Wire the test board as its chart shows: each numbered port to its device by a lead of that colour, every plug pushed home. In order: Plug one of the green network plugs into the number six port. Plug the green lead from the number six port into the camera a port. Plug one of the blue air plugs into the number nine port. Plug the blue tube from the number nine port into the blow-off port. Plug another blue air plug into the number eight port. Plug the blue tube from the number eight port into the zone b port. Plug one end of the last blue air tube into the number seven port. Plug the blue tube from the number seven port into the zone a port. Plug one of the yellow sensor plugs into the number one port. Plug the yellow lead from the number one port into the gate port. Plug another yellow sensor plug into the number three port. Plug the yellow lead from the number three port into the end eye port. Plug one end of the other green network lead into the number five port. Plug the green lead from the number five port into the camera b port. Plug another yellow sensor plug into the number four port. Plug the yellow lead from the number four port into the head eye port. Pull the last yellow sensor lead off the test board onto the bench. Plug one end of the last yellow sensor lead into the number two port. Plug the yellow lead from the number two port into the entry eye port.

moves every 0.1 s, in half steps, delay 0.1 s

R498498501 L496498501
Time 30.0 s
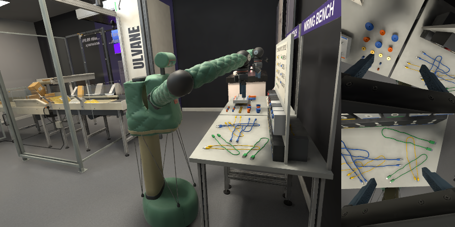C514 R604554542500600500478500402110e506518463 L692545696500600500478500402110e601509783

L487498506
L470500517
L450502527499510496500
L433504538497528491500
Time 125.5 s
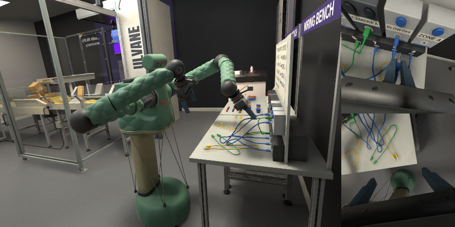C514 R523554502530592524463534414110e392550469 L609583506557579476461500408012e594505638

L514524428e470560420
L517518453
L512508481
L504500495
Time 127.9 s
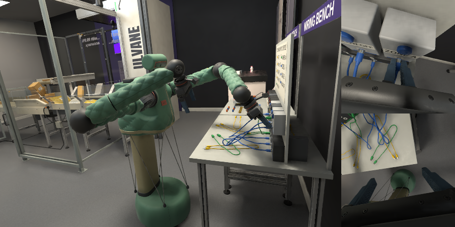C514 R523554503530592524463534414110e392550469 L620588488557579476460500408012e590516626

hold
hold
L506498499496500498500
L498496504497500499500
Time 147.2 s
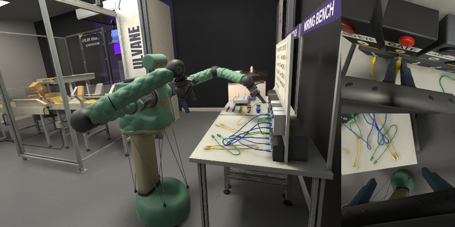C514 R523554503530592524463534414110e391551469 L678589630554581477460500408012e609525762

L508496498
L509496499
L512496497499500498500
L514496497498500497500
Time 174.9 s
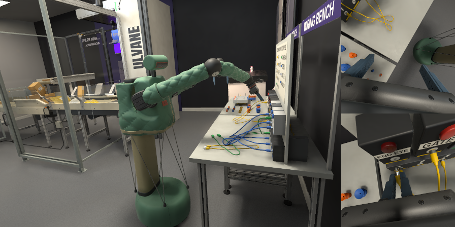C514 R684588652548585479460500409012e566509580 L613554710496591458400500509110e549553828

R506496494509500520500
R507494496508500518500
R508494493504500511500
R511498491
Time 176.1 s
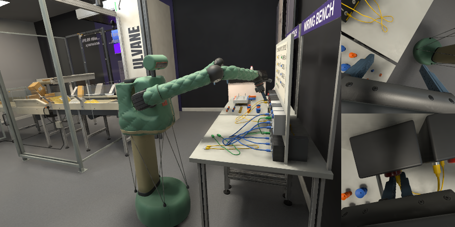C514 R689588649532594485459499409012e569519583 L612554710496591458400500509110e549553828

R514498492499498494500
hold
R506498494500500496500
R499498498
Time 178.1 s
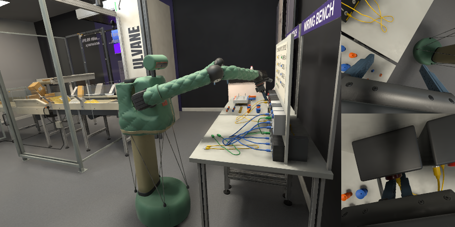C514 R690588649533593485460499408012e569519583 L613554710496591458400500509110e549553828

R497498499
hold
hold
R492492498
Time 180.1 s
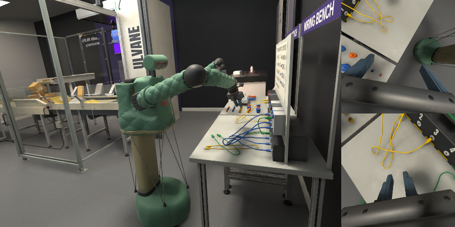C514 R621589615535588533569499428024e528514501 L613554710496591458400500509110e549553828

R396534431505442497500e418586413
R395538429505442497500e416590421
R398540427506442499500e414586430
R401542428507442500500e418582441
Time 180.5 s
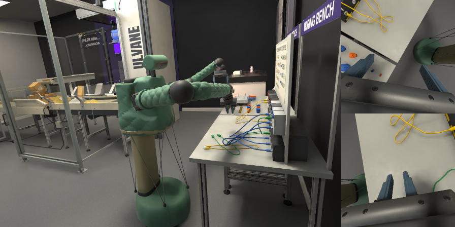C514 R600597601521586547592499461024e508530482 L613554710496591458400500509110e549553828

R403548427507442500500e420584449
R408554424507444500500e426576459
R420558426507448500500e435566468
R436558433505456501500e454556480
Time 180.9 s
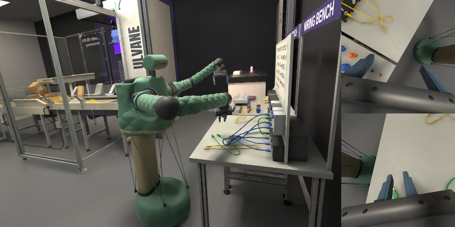C514 R581607585500583556600500500024e490546470 L613554710496591458400500509110e549553828

R459552449503472501500e472542488
R483542466e486528496
R495520482e498508501
R496510493
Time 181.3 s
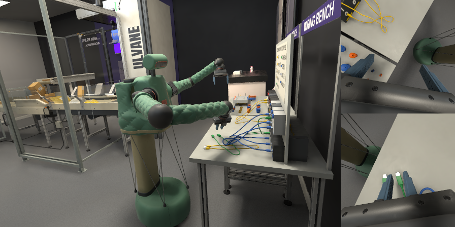C514 R574617576491582557599500517024e481554467 L613554710496591458400500509110e548552828

hold
hold
R495524496500488500500
R497546495500478500500
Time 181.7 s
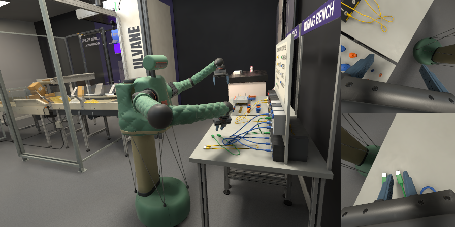C514 R574618576490582556599500517024e481554467 L613554710496591458400500509110e549554828

R498548497500482500500
R498534497
R496520498
R496510500
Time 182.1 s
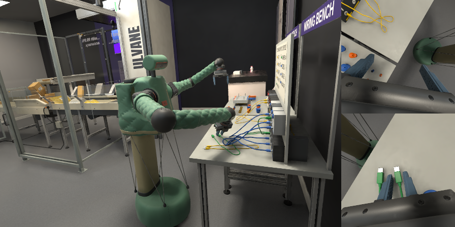C514 R574627575484582555596500527024e484559468 L613554710496591458400500509110e549553828

hold
hold
R499498498
R499498498500500500476
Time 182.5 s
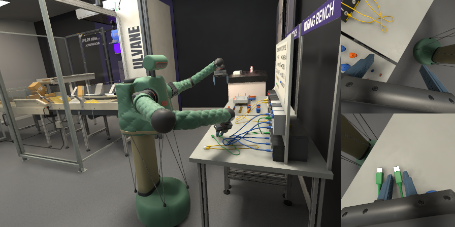C514 R574628575485582555596500527024e484560468 L613554710496591458400500509110e549554828

hold
hold
hold
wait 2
R503476498e511484503
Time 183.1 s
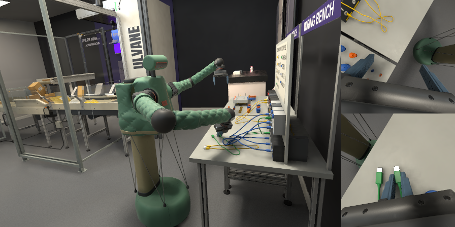C514 R574628575485582555596500527014e484560468 L613554710496591458400500509110e549554828

R511450498
R523422500
R533402502500504500500e527464510
R547390505500524500500e522450510
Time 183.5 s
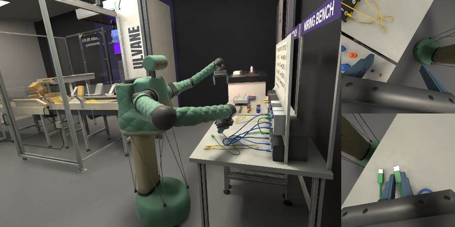C514 R576619575485582555596500527014e486556468 L613554710496591458400500509110e549554828

R557386511500546500500e514444508
R567388517500556500500e514450508
R575388519502558499500e525440516
R581398520502558499500e534434522
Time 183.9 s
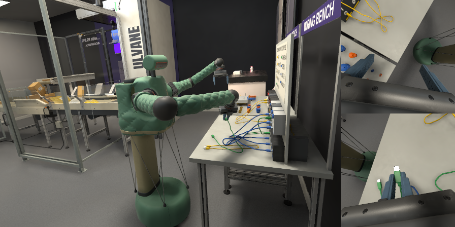C514 R588596577499582557600500501014e488544470 L613554710496591458400500509110e549553828

R587400524501560497500
R590406524499558498500
R591414526500558500500e554424543
R596418526500558500500e560416553
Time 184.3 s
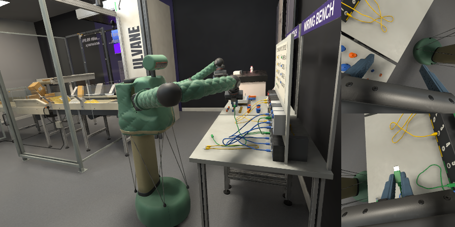C514 R607576582523582552591500460014e495529475 L613554710496591458400500509110e549553828

R600422526501560497500e566414563
R606430520499558498500e568416570
R604446512499558498500e568422574
R589496495499560498500e558442566
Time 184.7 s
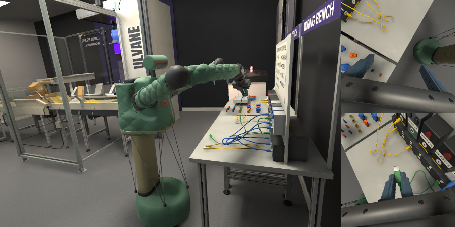C514 R628561587542582539567500426014e506511486 L613554710496591458400500509110e549553828

R560556477499558498500e547470549
R534600467499560498500e544488540
R515622466500560500500e546498536
R502632471500560500500e553510536
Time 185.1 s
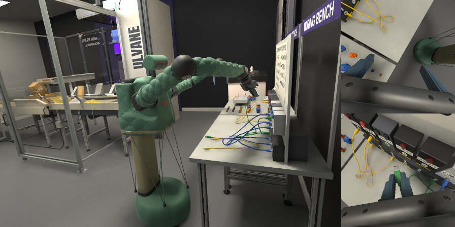C514 R643568585554582518531500405014e515502497 L613554710496591458400500509110e549553828

R497630474498558501500e560526537
R497630474498558501500e568542537
R498628473498558501500e572558537
R504618470499552498500e568564535
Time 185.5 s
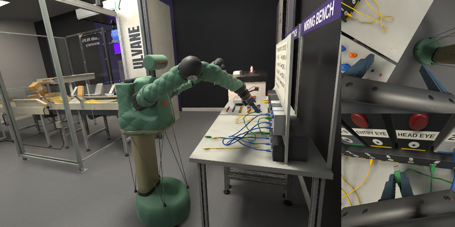C514 R644595579557582494489500401014e524505503 L613554710496591458400500509110e549553828

R507606468499542498500e559562531
R510580469500524500500e542550522
R509552476500510500500e528540512
R506520487e517528506
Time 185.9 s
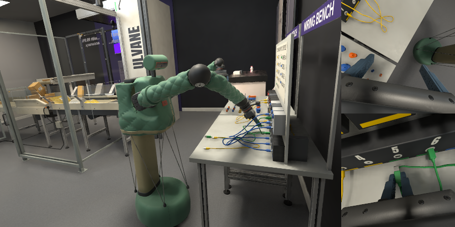C514 R646618573553582477461500408014e534515507 L613554710496591458400500509110e549553828

R500506496
hold
hold
hold
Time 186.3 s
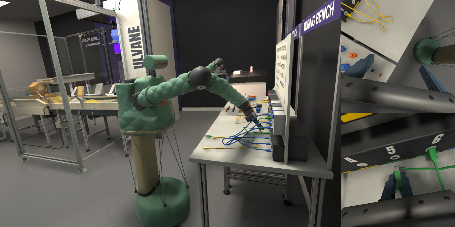C514 R647620572553582477460500408014e535518507 L613554710496591458400500509110e549553828

hold
hold
hold
hold
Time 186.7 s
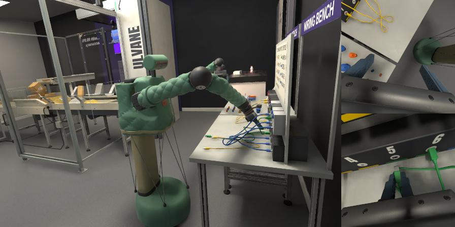C514 R647621572553582477460500408014e535518507 L613554710496591458400500509110e549553828

hold
hold
R508498493
R518498487501500502500
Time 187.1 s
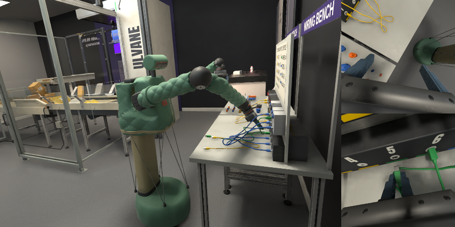C514 R647620572553582477460500408014e535518507 L613554710496591458400500509110e549553828

R521498488
R516496491
R512496493
R509496495
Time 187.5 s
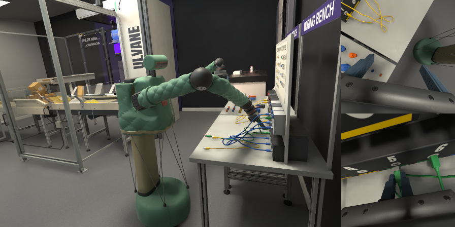C514 R652621570552582477460500408014e536519508 L613554710496591458400500509110e549553828

R510498494
R512496493e514508513
R514500492501500497500e514510513
R514500492
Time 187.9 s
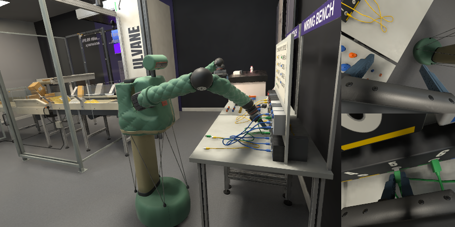C514 R654620569552582477460500408014e537519508 L613554710496591458400500509110e549553828

R514500492
R517500490
R514502492498500497500
hold
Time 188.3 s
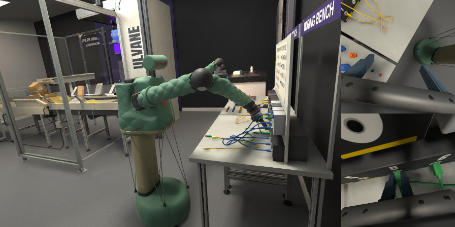C514 R655620568552582477460500408014e537520509 L613554710496591458400500509110e549553828

R502500496501500497500
R497498499502500499500
R495498499
hold
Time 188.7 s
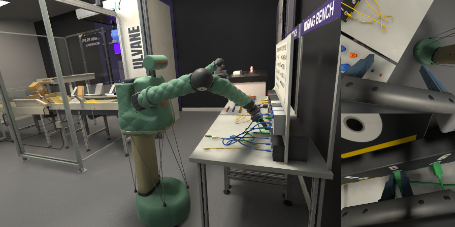C514 R655620568553582477460500408014e537520509 L613554710496591458400500509110e549553828

hold
R496498500501500502510
hold
hold
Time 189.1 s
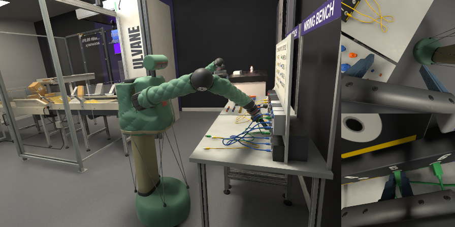C514 R655620568552582477460500408014e537520508 L613554710496591458400500509110e549553828

hold
R496494500
R482486505499500498500
R468476512499498498500e495486499
R455470519499482498500e481480488
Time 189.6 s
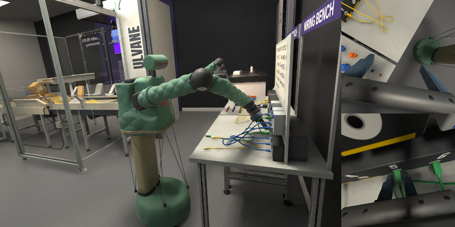C514 R654620569552582477460500408024e536519508 L613554710496591458400500509110e549553828

R453468522500464500500e469484474
R448470523500452500500e458490464
R449470520500448500500e456490463
R447472521500444500500e453488462
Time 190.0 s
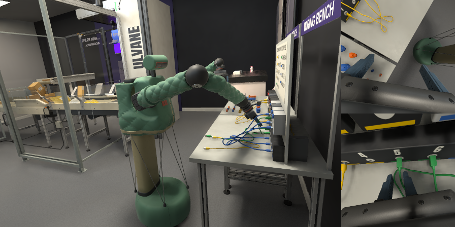C514 R645614573557582489481500402024e528514502 L613554710496591458400500509110e549553828

R446476522501442502500e455490466
R443476521503442501500e457490469
R440476520502442499500e458492471
R438478517502442499500
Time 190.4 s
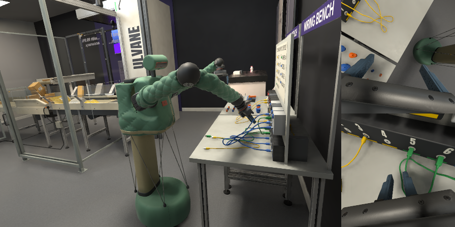C514 R634609578556582512521500402024e517511494 L613554710496591458400500509110e549553828

R437480515500442500500
R438482513500444500500
R436484513500444500500
R434488510501444502500
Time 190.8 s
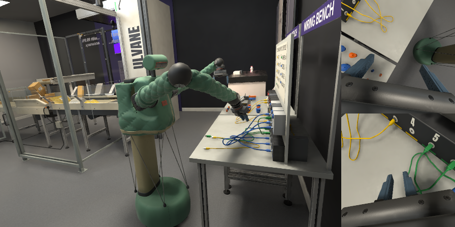C514 R621605581547582533558499419024e507512486 L613554710496591458400500509110e549553828

R432488509501442502500e471572461
R432490507501442502500e473570465
R431492505500442500500e480566472
R429496504502442499500e486562480
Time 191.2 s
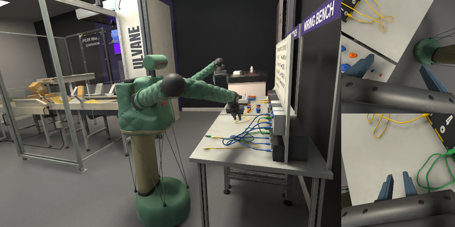C514 R606603583527582550588500453024e497527476 L613554710496591458400500509110e549553828

R429498501501442502500e491554484
R430500499501442502500e497544490
R429502497501442502500
R430506494500442500500
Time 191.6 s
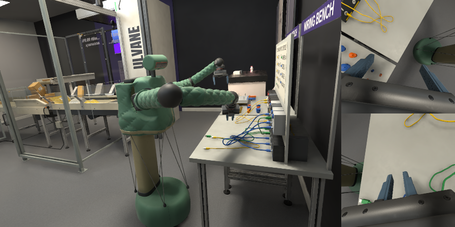C514 R592603584505582557600500492024e493535473 L613554710496591458400500509110e549553828

R428506491500442500500e506532499
R431508489500444500500e511522503
R433512488500444500500e515516505
R432516486500442500500
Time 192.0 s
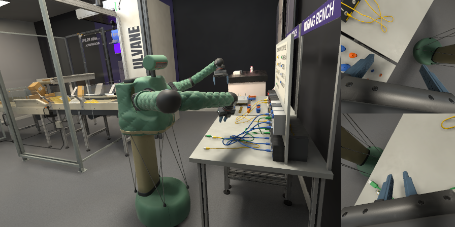C514 R580605582485582555596500528024e492539472 L613554710496591458400500509110e549553828

R435518484499444503500
R437520483498442501500e520514507
R440524484500442500500e524512509
R447526484500446500500e524512509
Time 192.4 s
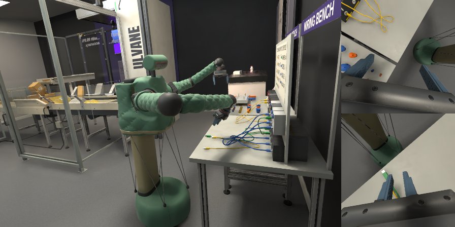C514 R567609579463582544577500564024e494542472 L613554710496591458400500509110e549553828

R454528485498456501500
R463528487498472501500
R470528492500486500500
R482518497
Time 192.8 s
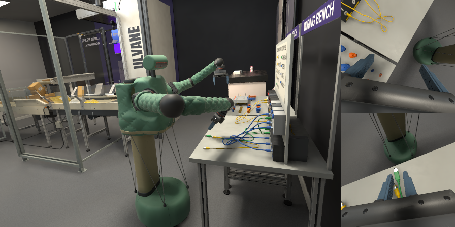C514 R558615576451582530553500585024e496544473 L613554710496591458400500509110e549553828

hold
hold
hold
R494522501500502500495
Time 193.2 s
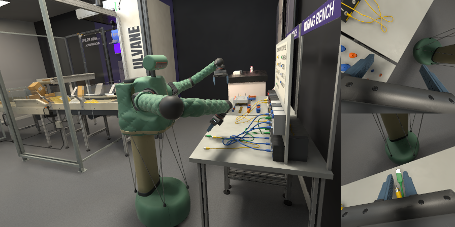C514 R556617576451582530551500586024e495546472 L613554710496591458400500509110e549553828

R488544503e508522502
R488546500500502500500e508520502
R495530499
R497518499
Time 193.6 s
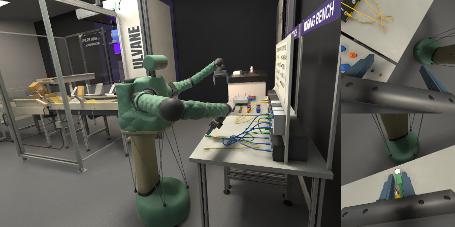C514 R554625576451582530552500585019e495549472 L613554710496591458400500509110e549553828

R498512501
R502506499
R504502495
hold
